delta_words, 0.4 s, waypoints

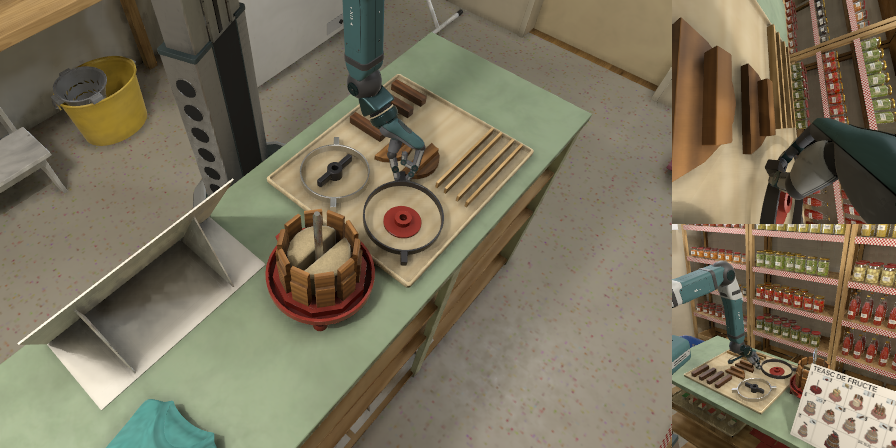R 155 942 775, -9 85 -52, 98 -1 -18, 1, tips 15 35 124, 16 58 125, 7 44 64. Base. Camera 992, 0 83 56, 100 0 0

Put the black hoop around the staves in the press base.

R right 1 up 65 near 16 tipnear 7 ccw 4 tipleft 1 close 1t503526489i505474488m500501498 B500500500
